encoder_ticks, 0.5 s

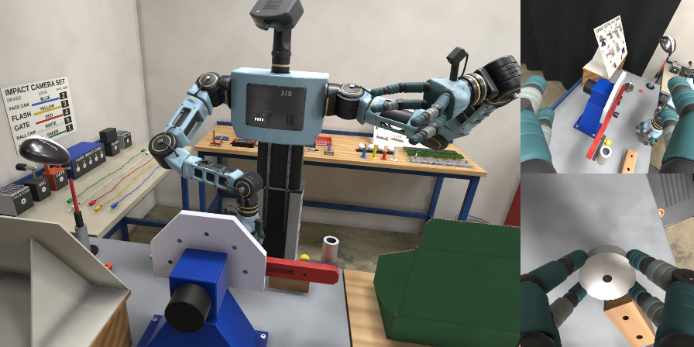R joints 51 22 -86 100 50 -84 -77, 372 -15 884, 5 2 -100, -91 41 -4, 35, tips 19 -26 130, 19 26 130, -19 28 131, -19 -27 131. L joints 65 64 -27 79 129 -80 54, 542 305 1378, 39 -87 -30, -87 -45 20, 112, tips 18 66 131, 19 -66 131, -19 -66 131, -19 66 131. Torso joints 823. Base. Camera 1203 191 1513, -90 -19 -39, -22 97 4
2625,2297,1070,3188,2613,1092,1167,35,19,-26,130,19,26,130,-19,28,131,-19,-27,131,2784,2779,1738,2950,3514,1133,2660,112,18,66,131,19,-66,131,-19,-66,131,-19,66,131,823,0,0,2048

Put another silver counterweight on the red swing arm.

2710,2534,1171,3416,2713,1078,1113,20,19,-12,126,19,5,123,-19,5,123,-19,-5,124,2783,2780,1739,2949,3515,1133,2659,112,18,66,131,19,-66,130,-19,-67,131,-19,66,131,823,0,0,2048
